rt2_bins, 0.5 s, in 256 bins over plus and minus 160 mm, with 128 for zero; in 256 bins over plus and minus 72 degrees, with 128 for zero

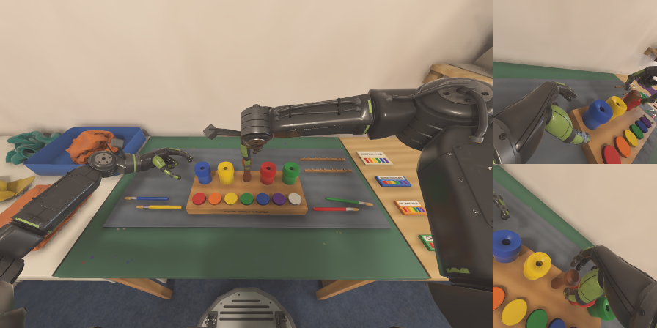R 505 -1 149, -1 1 -100, 100 3 -1, 46, tips 15 16 125, 24 77 125, 6 77 126, -10 40 66, -21 39 59. L 518 229 100, -16 -85 -49, -98 18 1, 79, tips 15 1 125, 24 -93 126, 6 -93 126, -10 -40 66, -21 -39 60. Base. Head 0 45. Camera 104 1 531, 71 0 -71, 0 -100 0

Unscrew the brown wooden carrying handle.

0 128 128 127 127 128 23 134 128 128 128 128 128 128 128 128 128 128 128 128 128 128 128 128 128 128 128 128 128 45 128 128 128 128 128 128 128 128 128 128 128 128 128 128 128 128 128 128 128 128
